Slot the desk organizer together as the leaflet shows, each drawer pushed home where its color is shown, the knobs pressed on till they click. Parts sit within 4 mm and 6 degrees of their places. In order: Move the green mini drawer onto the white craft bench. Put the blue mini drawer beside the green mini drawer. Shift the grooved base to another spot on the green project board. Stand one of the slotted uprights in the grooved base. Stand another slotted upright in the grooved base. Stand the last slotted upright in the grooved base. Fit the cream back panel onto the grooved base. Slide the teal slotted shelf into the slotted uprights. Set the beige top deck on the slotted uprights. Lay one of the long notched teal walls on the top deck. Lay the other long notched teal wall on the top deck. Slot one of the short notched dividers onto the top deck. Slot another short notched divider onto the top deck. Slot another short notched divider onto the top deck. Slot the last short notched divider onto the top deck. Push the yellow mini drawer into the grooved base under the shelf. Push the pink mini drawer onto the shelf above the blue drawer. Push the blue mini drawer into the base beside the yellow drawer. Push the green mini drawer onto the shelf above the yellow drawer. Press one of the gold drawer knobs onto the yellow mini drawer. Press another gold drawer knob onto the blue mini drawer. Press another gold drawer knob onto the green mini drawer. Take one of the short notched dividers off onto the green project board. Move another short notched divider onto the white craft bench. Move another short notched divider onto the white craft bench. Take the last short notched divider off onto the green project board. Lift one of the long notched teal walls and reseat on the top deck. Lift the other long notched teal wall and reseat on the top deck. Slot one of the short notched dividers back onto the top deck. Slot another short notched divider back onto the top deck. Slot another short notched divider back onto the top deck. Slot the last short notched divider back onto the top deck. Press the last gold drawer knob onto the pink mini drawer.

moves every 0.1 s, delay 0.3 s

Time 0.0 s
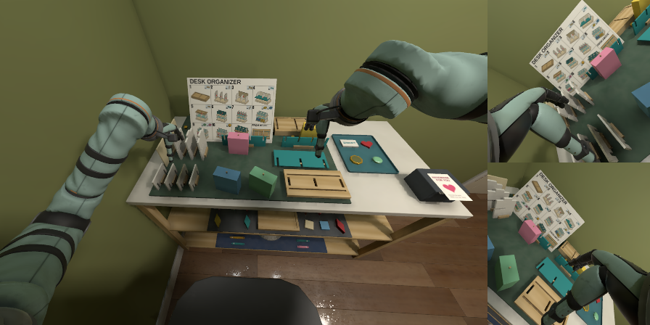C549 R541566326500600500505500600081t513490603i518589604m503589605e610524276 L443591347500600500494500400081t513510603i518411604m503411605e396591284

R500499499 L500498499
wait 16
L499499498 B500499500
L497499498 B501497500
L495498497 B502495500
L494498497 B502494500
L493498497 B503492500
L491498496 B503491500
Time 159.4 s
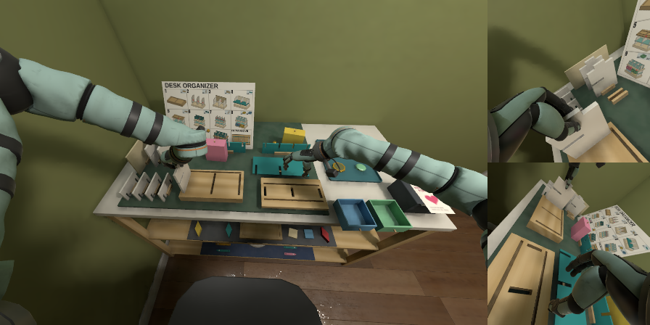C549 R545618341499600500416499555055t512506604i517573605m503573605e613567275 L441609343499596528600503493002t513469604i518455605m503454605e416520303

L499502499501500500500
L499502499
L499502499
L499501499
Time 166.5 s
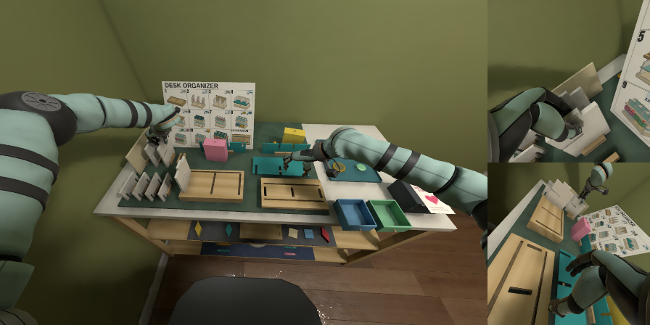C549 R545618341499600500416499555055t512506604i517573605m503573605e613567274 L412616381501597525600501492009t513472605i517451606m503451606e414539306

Lt502482493i499510495m501505497
Lt504471486i499517491m501509494
Lt504469484i499519490m501510494
Li499520490m501512494
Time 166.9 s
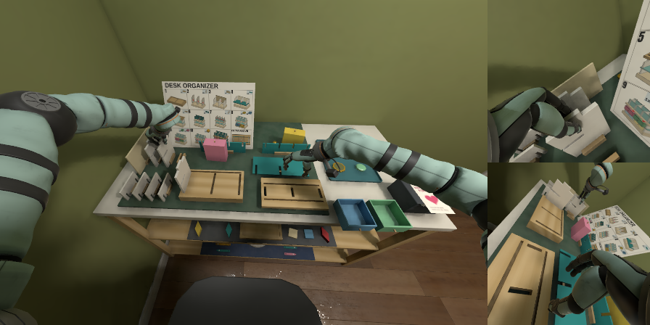C549 R545618341499600500416499555055t512506604i517573605m503573605e613567275 L412616381501597525600501492004t513471605i518454606m503454606e413538306

hold
hold
L499497498
L499495498
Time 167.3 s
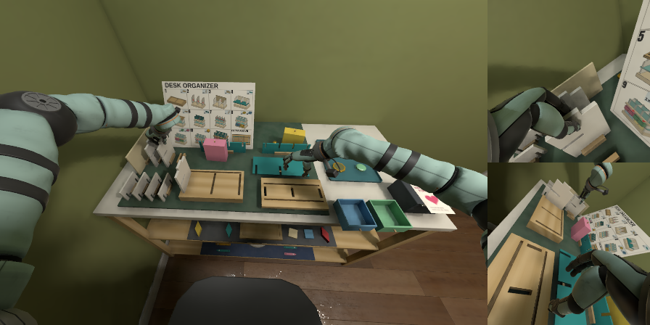C549 R545618341499600500416499555055t512506604i517573605m503573605e613567274 L412616381501597525600501492002t513469604i518454605m505454606e414539306

L500491498
L501487498
L502481498
L505476498
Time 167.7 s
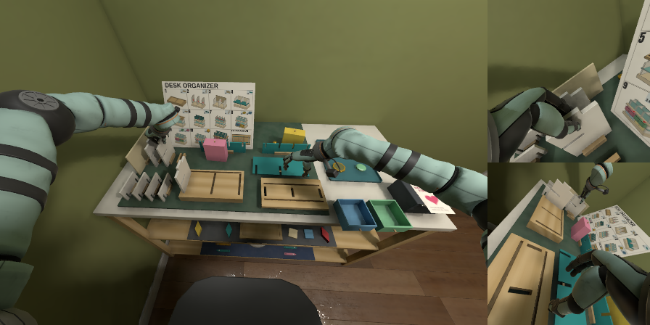C549 R545618341499600500416499555055t512506604i517573605m503573605e613567274 L411615381501597525600501492002t514469605i519454605m506454606e413538306

L510472497
L516470496
L524469494501500500500
L532469492
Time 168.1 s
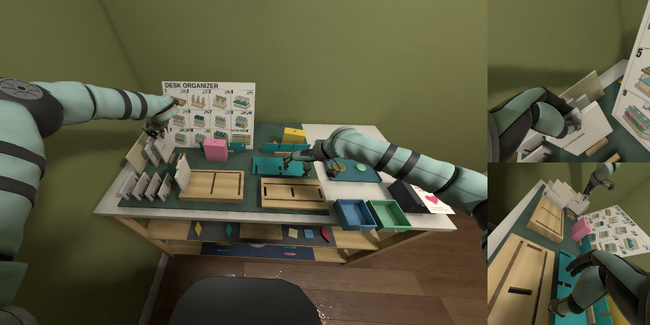C549 R545618341499600500416499555055t512506604i517573605m503573605e613567274 L413607381501597525600501492002t514469604i519454605m506454606e413533305

L537472492501499501500t504470485m498513493
L540475491501499501500
L541479489501499501500
L542483486
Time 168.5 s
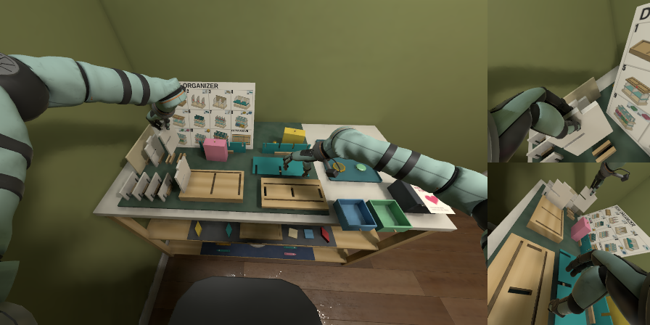C549 R545618341499600500416499555055t512506604i517573605m503573605e613567274 L425594378501596527600501492002t514469604i519454605m506454606e416524304

L542488481501500500500
L540492477t504470484i497519490m496514492
L536498473
L532503470
